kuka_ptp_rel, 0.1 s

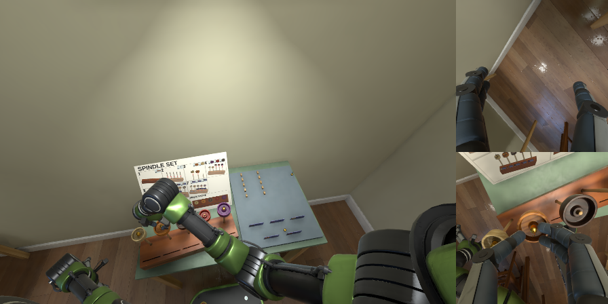R joints -50 18 104 19 -86 155, 388 207 1034, 0 0 -100, -16 -99 0, 19, tips 0 -19 145, 12 17 146, -12 17 146. L joints 54 3 75 -6 -92 -14, 322 558 740, 30 29 -91, -71 -57 -42, 126, tips 0 75 145, 12 -74 147, -12 -74 147. Torso joints 713. Base. Head -9 49. Camera 110 -9 1716, 65 -10 -75, -15 -99 0

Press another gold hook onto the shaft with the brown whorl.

R: PTP_REL {A1 0.00, A2 0.37, A3 0.43, A4 -0.01, A5 -0.75, A6 0.26}
R: GRIP(21.6)
